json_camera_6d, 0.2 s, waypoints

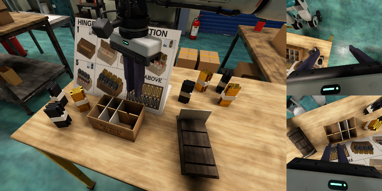R -27 -17 404, -4 73 69, -72 -49 48, 24. L -477 -29 254, 0 71 71, -100 4 -4, 128. Base. Head -3 45. Camera 415, 0 -71 -71
{"right": {"position": [-0.027, -0.017, 0.404], "rotation": [-0.689, 0.479, -0.544, -0.724, -0.493, 0.483], "gripper": 0.024}, "left": {"position": [-0.477, -0.029, 0.254], "rotation": [0.053, 0.707, -0.706, -0.999, 0.038, -0.037], "gripper": 0.128}, "base": [0.000, 0.000, 0.000], "head": [-0.053, 0.786]}

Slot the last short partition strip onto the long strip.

{"right": {"position": [0.006, -0.014, 0.401], "rotation": [-0.789, 0.406, -0.462, -0.614, -0.560, 0.557], "gripper": 0.027}, "left": {"position": [-0.477, -0.029, 0.254], "rotation": [0.053, 0.707, -0.706, -0.999, 0.037, -0.038], "gripper": 0.128}, "base": [0.000, 0.000, 0.000], "head": [-0.050, 0.786]}
